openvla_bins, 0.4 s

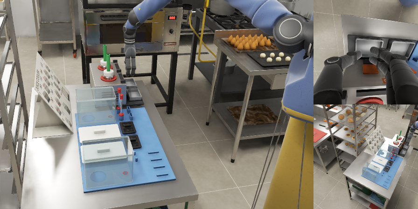R -167 -194 2060, -5 91 41, 29 41 -87, 21, tips 0 -22 176, 15 21 178, -15 22 178. Base. Camera 1000, 6 -86 -51

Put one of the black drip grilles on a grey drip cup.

154 147 62 133 129 130 37 128 128 128 128 129 128 128 128 128 128 128 128
